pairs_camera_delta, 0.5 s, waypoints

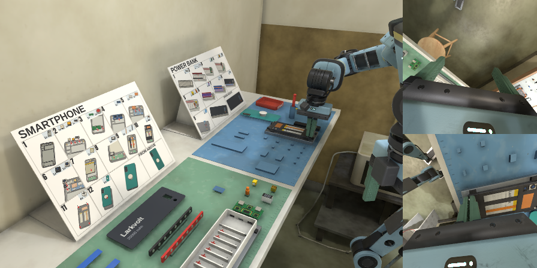R 407 -4 1204, 0 89 46, -86 -24 45, 3. L 318 140 544, 0 89 46, 8 46 -88, 110. Base. Camera 1418, 0 -89 -46

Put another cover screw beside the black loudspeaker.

R: position x=-1 y=+2 z=+0 grip=-3 | L: position x=+0 y=+0 z=+0 | base forward=+0 left=+0 turn_left=+0.0
